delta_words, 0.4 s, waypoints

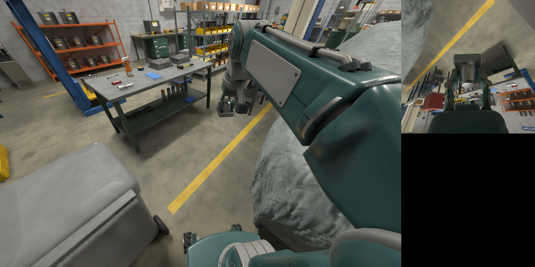R 87 232 397, -5 94 34, -99 -1 -14, 32. Base. Head -8 42. Camera 630, 0 67 74, 100 0 0

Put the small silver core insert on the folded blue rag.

R up 2 tipaway 0 close 32 B615500501
